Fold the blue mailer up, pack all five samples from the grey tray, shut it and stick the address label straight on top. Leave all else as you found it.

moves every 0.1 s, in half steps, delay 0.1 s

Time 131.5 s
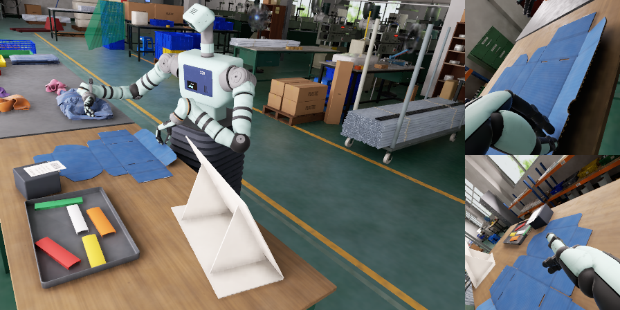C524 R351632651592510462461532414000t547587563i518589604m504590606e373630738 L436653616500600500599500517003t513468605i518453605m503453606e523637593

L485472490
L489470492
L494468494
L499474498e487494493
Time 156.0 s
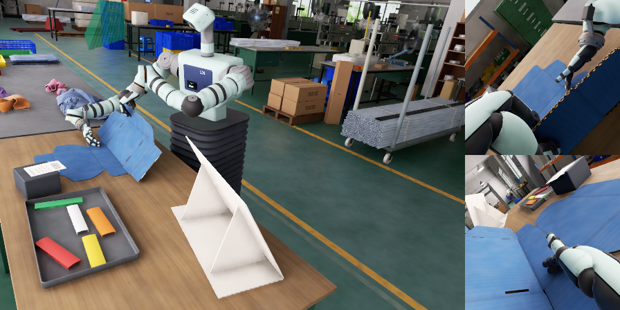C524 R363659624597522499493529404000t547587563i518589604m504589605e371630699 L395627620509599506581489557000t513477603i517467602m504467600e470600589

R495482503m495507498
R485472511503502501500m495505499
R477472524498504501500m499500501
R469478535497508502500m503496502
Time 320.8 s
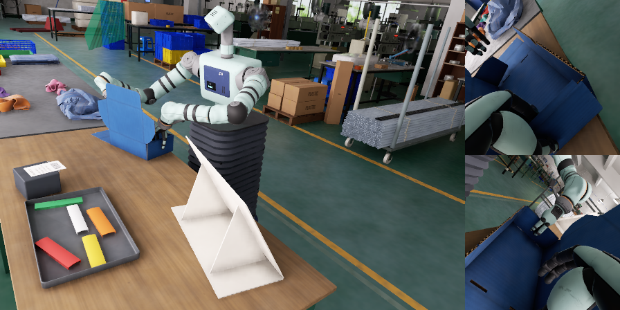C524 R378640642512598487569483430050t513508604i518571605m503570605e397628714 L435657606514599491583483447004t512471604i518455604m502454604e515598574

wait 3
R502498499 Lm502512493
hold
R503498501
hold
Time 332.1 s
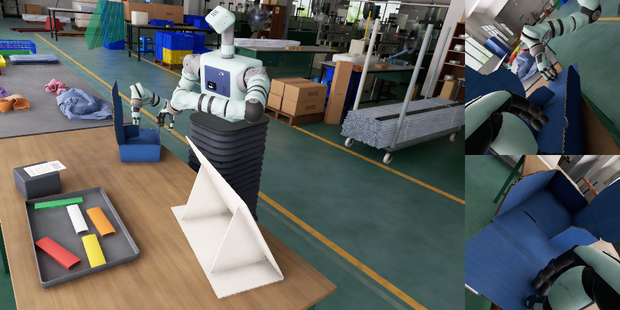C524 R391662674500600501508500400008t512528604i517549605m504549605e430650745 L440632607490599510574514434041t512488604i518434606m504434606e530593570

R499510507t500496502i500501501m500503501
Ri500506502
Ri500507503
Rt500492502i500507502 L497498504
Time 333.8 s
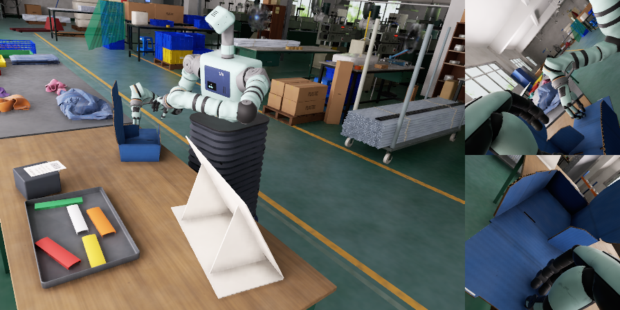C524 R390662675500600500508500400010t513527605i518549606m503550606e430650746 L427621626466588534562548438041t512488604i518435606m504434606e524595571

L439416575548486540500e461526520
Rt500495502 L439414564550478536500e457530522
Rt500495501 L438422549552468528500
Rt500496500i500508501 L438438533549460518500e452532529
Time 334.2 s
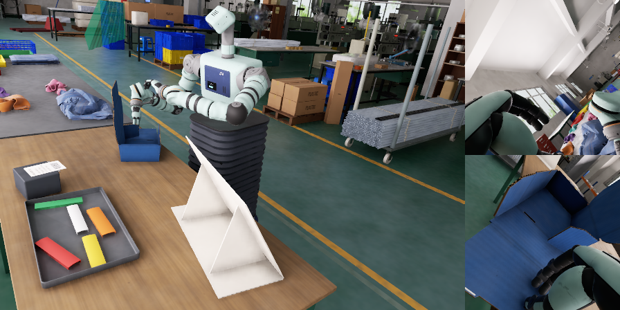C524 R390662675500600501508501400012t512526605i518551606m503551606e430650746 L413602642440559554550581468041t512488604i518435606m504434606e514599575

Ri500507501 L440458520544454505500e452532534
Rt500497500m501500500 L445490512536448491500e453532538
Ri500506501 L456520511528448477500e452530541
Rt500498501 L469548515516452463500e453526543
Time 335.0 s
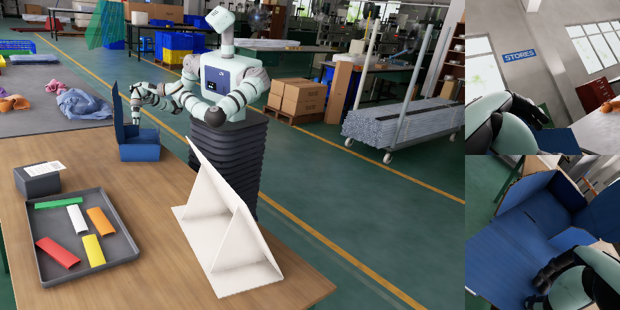C524 R390662675500600501508501400012t513527605i518553606m504551606e430650746 L399613650432570524573560531041t512488604i518435606m504434606e494610590

Rt499500500i501502501m499499500 L549572542470496443500e465508540
Rt500501500 L556560538469502449500e470506537
Ri500501501 L555548533470508455500e474504535
Rt499502500 L550534527471512461500e478504531
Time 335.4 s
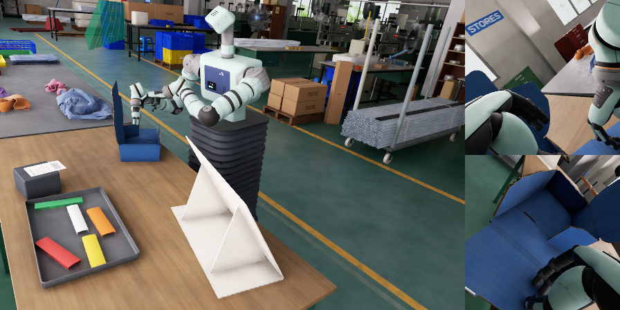C524 R390662675500600500508500400012t513526605i518552606m503550606e429650746 L411629658465593505591533523041t512488604i518435606m504434606e487612599

L542522522475512468500e481502527
Rt499503499i500501500 L534514515480510477500e486502519
Rt500504499i501500500 L522508511485508485500e490500515
Ri500499500 L510504506492504491500
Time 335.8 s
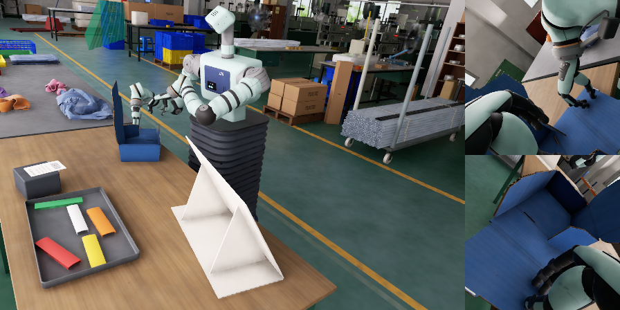C524 R390662675501600500508500400011t513527605i518552606m503550606e430650746 L420634662485598490598516511041t512488604i518435606m504434606e484613604

Ri500499500
Rt499505499i500498500 L502498499
hold
Rt499506498i500498499
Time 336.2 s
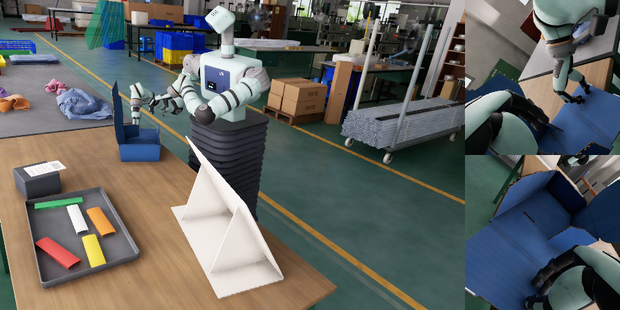C524 R390662675501600500508500400011t513527605i518552606m503550606e430650746 L421635662487598488599514509041t512488604i518435606m504434606e483613605

Ri500498499
Rt500503499i500498499
Rt500499501 L501510502
Rt501497501 L501526502
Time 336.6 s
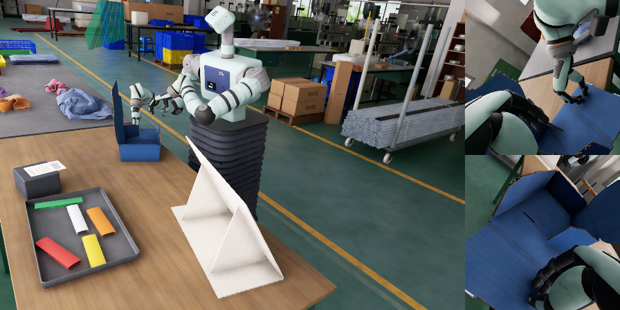C524 R390663674501600500508500400004t512532603i518550605m503549605e430650745 L421635662487599488599514510041t512488604i518435606m504434606e483613605

Rm501502500 L501544502
Rt501496501 L501556502
Rt501496501 L501562502
Rt501495501 L503564501500502500500
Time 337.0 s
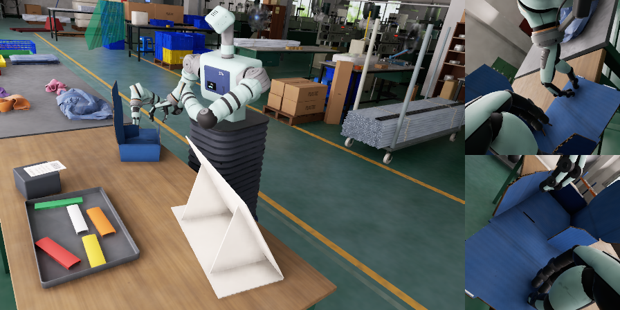C524 R390663674501600500508500400005t512532604i518550605m504550605e430650745 L421646662488599488599514510041t512488604i518435606m504434606e485617605

Ri499498500m499500500 L502552499
Rt501494501 L500538500
L500520500e503502496
Ri500498500 Le498496497
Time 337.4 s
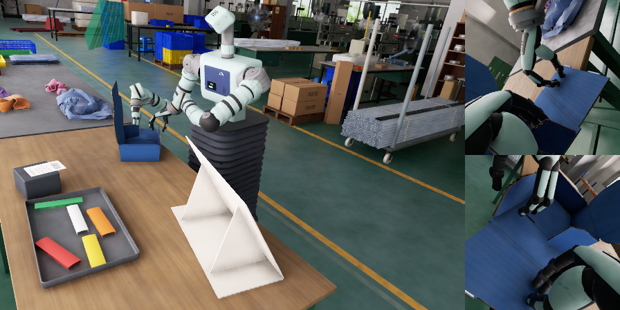C524 R390662674501600500508500400008t513530604i517550605m503550605e430650745 L421657662487599488599514509041t512488604i518435606m504434606e488621606

Rt500496501
hold
Rt500496502
Ri500498500 L494498501500502500500
L485498502500506500500
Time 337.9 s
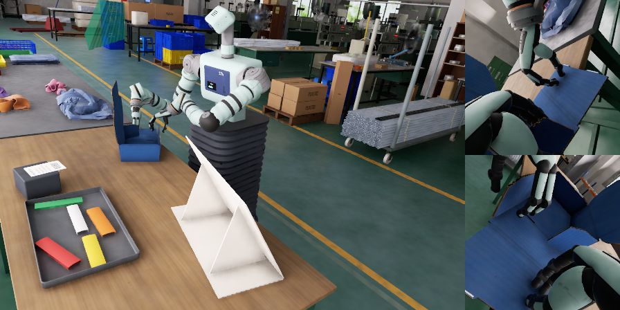C524 R390662674501600500508500400009t513529604i518550605m503550605e430650745 L421657662487599488599514509041t512488604i518435606m504434606e488621605

Ri500497500 L475498500500510500500
L469498499500512500500
L467498498501512502500
Rt499496501 L466498496501512502500
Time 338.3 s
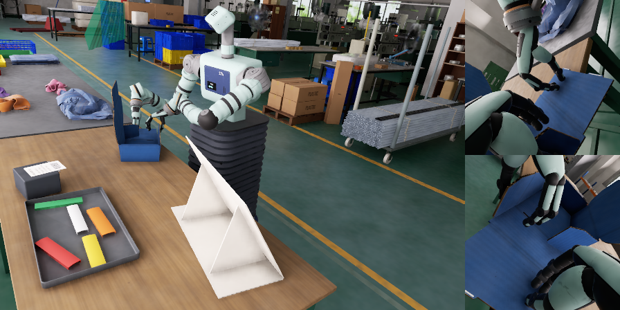C524 R390662674501600500508500400008t513529605i518550606m503550605e430650745 L416657662487599489599513502041t512488604i518435606m504434606e486618605

Ri500498499 L467498494500510500500t500499501
L467500491500508500500t501498501
L471500484501506502500t501497501
Rt499495500i500498499 L475500480t500496500
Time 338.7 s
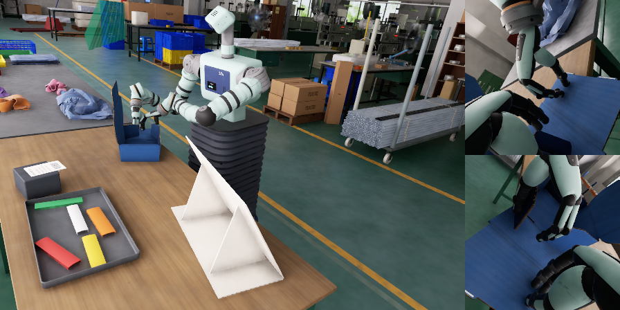C524 R390662674500600500507500400007t513530605i518549606m503550605e430650745 L408658660486599490599514494043t513490605i518435606m504434606e484614605

L479502475503498501500e498488492
Rt499493501 L483504470504492500500t499496499
Ri500501500 L491504468506488499500
R502510503t498493502 L499504469509484500500
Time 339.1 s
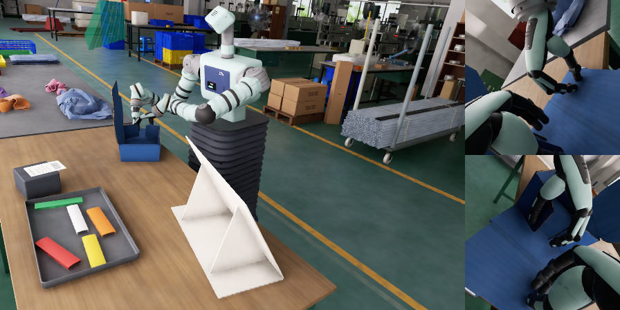C524 R390663675500600500508500400006t513530604i518547605m503550605e430650745 L404658655486599492599514496040t514487605i518435606m504434606e484612603

Rm501500501 L505506468510482501500
Ri500502501 L506508467508482502500t498500500
L507508468507484501500t498501500
Rt498492502i500502501 L509512467509486500500
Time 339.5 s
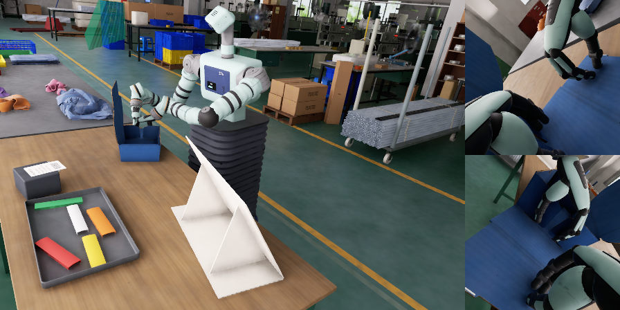C524 R390663675500600501508501400006t513530604i518548605m504549605e430650746 L404660648486599497598514510038t513485604i518435606m504434606e487615601

Ri500503501 L507512475507492501500t499502500m500500499
L505512488504496503500
Rt498491502i500504501 L503508496m499501499
Rm499501501 L502506499500500500500t499502500
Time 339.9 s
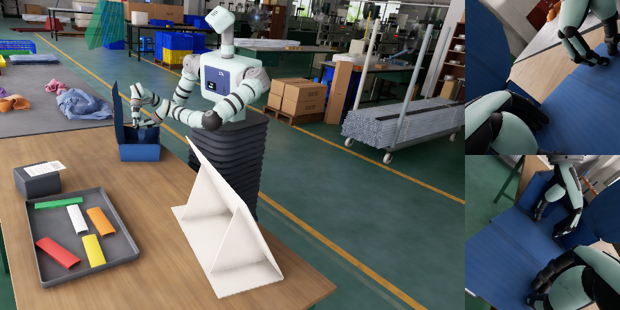C524 R390662675500600501508501400005t513530604i518548605m504549605e430650745 L405662643486599501597514518039t512486604i518435606m504434605e491617599

hold
Ri501504501 Lt499503501
Rt498490502i501505501m500502501 Lt499504501m500500501
R499504503t499483501i501511500m500509500
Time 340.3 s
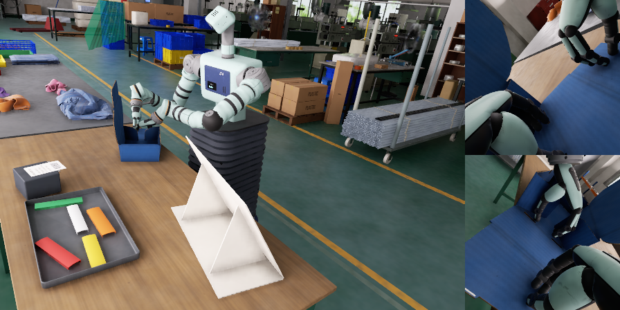C524 R391662675500600500508500400006t512530604i518549605m503549605e430650745 L405662643486599501597514518038t513485604i518435606m503435605e491617599

R499494503t499475500i500518500m500515500 Lt499505500
R504486507497500499500t499469498i500524498m500521499 Lt499505500
R512480514491500500500t500477497i499518499m500519499 Lt499505500
R521474529481498499500t501488499i500514500m500517500e535504526 Lm500499500
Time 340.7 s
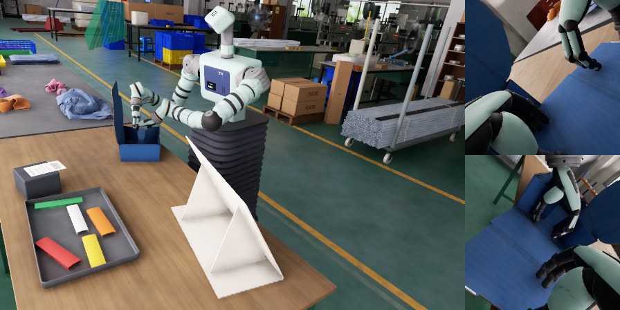C524 R391661676501600499508499400049t512505605i518569605m503565605e429650747 L405662643486599501597513518039t513486604i518435606m503435605e491617598

R529472548474496499500t501492500i500512501m500516500e554506539 Lt499505501
R534480561471496498500t501492500i500513500m500516500e570504548
R538494568472496495500e585502544
R536502569472498495500t500495499i500505499 L502506499
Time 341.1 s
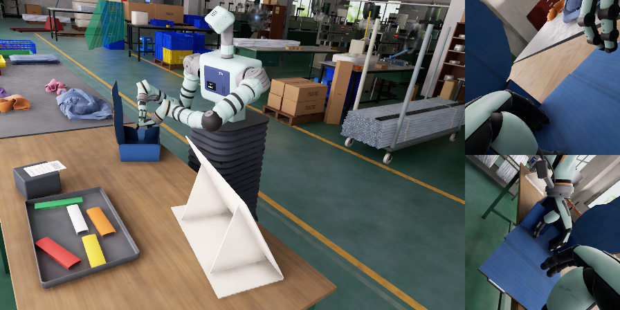C524 R397656687502598479510479403080t513493604i518586605m503586605e440651755 L405662643486599501597513518039t513486605i518435606m503434605e491617598

R535504567470498496500
R533510562470496496500 Lt499506500
R529520555469496497500e567484529
R523530540468498495500e549484525
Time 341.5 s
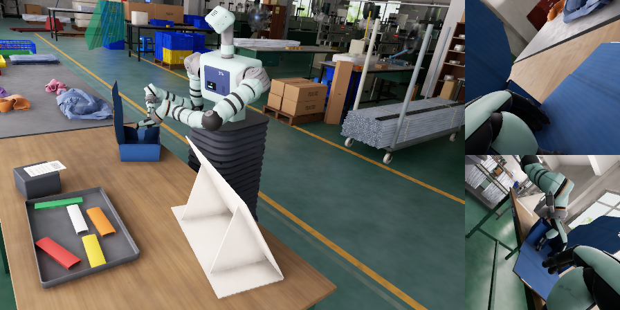C524 R404658700506590457511457410080t512489603i518589604m503589605e459649763 L405662643486599501597513518039t513486605i518435606m503434605e491617598

R514538524468498495500e529488516 Lt499506500
R506544515468498495500e513494507
R505546513468498495500e503496505 Lt499507500m500500499
R507550508468498495500e492498507
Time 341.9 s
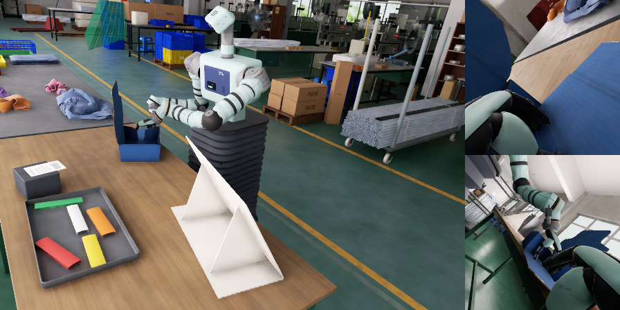C524 R406667705509576435510435425080t512489603i518589604m503589605e467647767 L405662643486599501597513518040t513487604i518435606m503434605e491617598

R507554501470498496500e485504497
R505558488476500498500e481514479 Lm500499500
R504562475482500496500e478520462
R504550459490500499500
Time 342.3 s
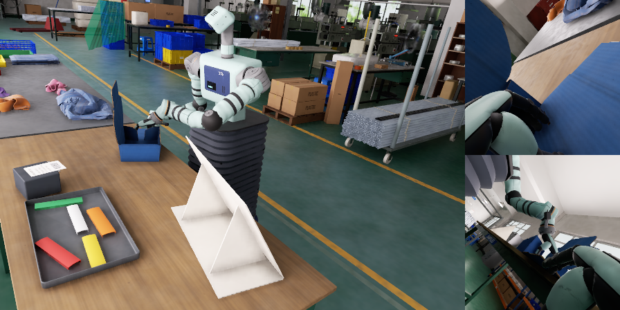C524 R407680704512559420508419441080t512489603i518589604m503589605e464648765 L405662643486599501597513518040t513487604i518435606m503435605e491617598

R505530444496500500500
R506512446497500499500
R506502458 Lm500499501
R504498475 Lt499507501
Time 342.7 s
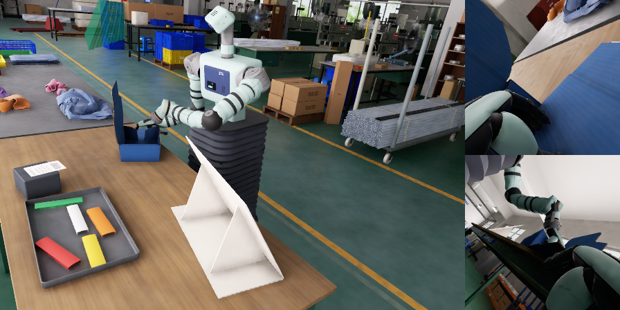C524 R408686693513555417507416446080t512489603i518589604m503589605e462652756 L405662643486599501597513518040t513487604i518435606m503434605e491617599

hold
hold
hold
R502498499
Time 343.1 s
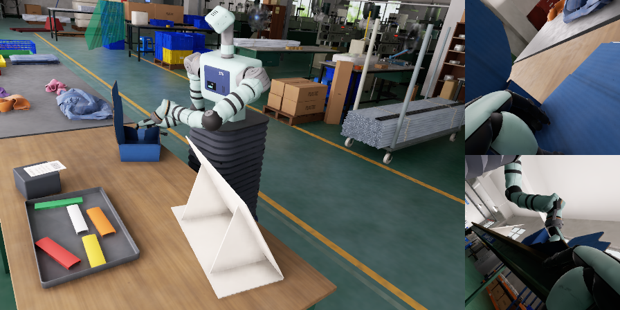C524 R408687691513555418508417445080t512489603i518589604m503589605e462653754 L405662643486599501597513518040t513487605i518435606m504434606e491617599

Lm500501500
R502496499
R502486499
R500476500 Lm500500499
R499464503503498501500
R497456504505498502500e500490528
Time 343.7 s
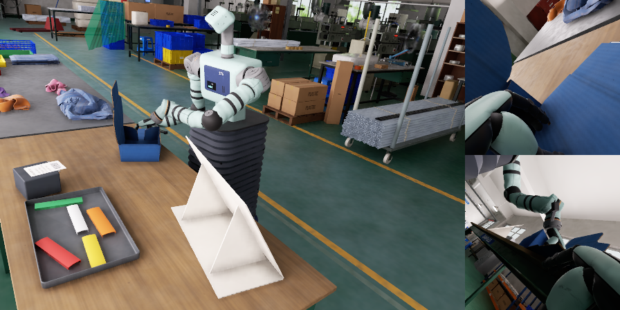C524 R408683691513556418508417445080t512489603i518589604m503589605e463652755 L405662643486599501597513518040t513487605i518435606m504435605e491617599

R497454502505498502500e495488537
R496454500505498502500e494490531
R496454497505498502500e496492521
R497454495503498501500
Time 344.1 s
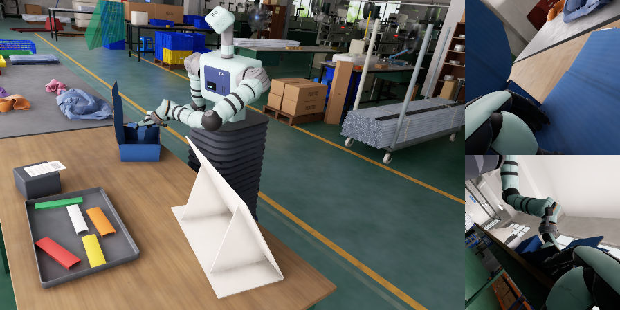C524 R407674691513560421510420441080t512489603i518589604m503589605e463650761 L405662643486599501597513518040t513487605i518435606m504435605e491617598

R498454492503498501500m500501501 Lt499508500m499500501
R497456490505498502500
R500464491m500502500
R501474493503500501500
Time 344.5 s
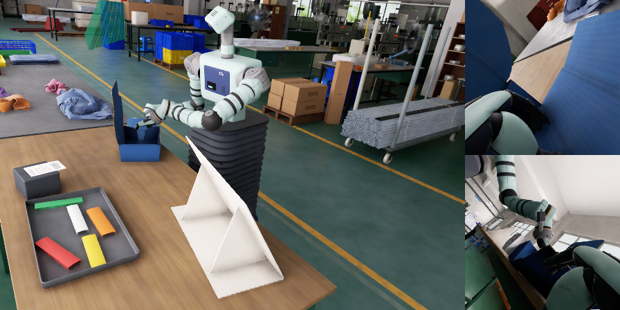C524 R406664690514563424511423438080t512489603i518589604m503589606e461648765 L405662643486599501597513518040t513487605i518435606m503434606e491617598

R501486497
R502494499
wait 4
Lt500507499m501499499
R502496499
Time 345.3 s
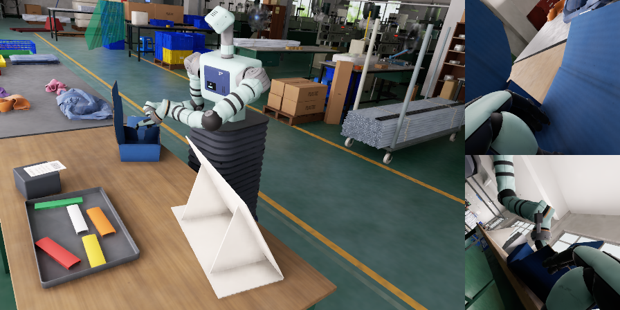C524 R406662689514564424511423437080t512489603i518589604m503590606e460648765 L405662643486599501597513518040t513487605i518435606m503434606e491617598

hold
Rm500502499
Lt500500501i500502500m500501500
Lt500494500i500505499m499502500
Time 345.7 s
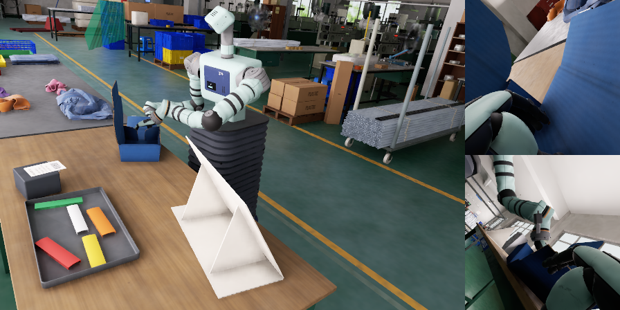C524 R406662689514564424511423437080t512489603i518589604m504590605e460648766 L405662643486599501597513518041t513487603i518435606m504434605e491617598

Lt500489500i500508499m499504500
Lt501489499i500506499
Lt500492500i500501500m500502500
Rm500501500 Lt500498500i500497500m500499500
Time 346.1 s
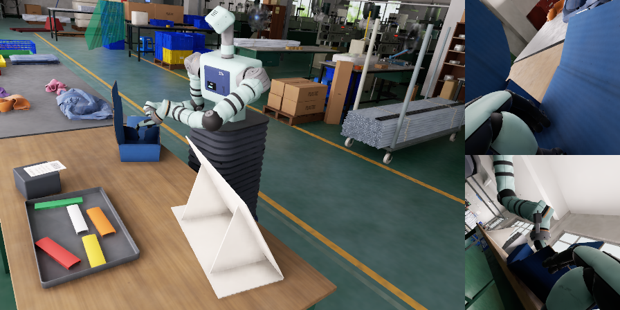C524 R406662689514564424511423437080t512489603i518589604m503590605e460648765 L405663643486599501597513518028t513480604i518442605m503437605e491617598

Lt500503500
R502498499 Lt500504500i500496500
Rm500500499 Lt500505501m500498500
Lt500505501
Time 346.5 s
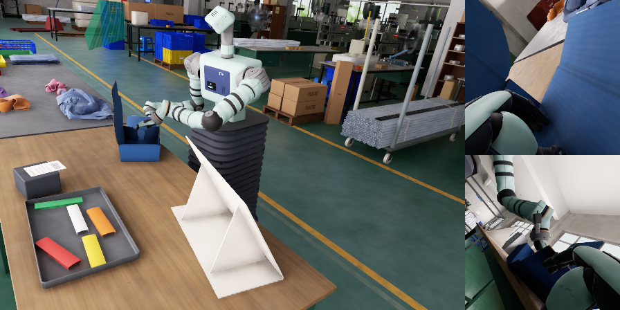C524 R406662689514564424511423437080t512489603i518589604m503590605e460648765 L405663643486599501597514518030t513479603i518438605m503437605e491617598

Lt500505501i500499500
Rm500501500 Lt500506501
Li500499500
Rm500501501
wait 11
Rm500500499
hold
hold
hold
Lt499506501
hold
Rm500502500
hold
hold
hold
hold
hold
hold
hold
hold
hold
Rm501501501
hold
hold
hold
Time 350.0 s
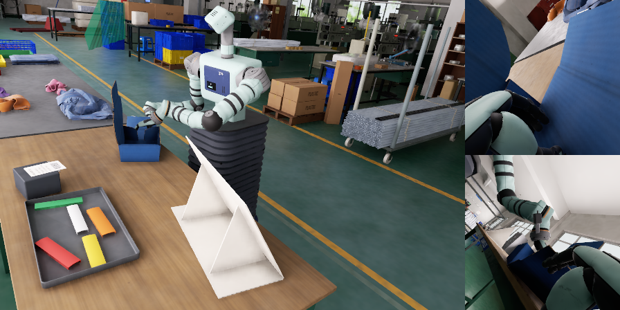C524 R406662689514564424511423437080t512489603i518589604m504590606e460648765 L405663643486599501597514518032t513480603i518436605m503435605e491617598

Rm500500499
hold
hold
Rm499501499
hold
hold
hold
hold
hold
Rm500502500
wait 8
Rm500501500
Rm499500500
R499490498503498501500m499500500
R495480491507498501500m500499500
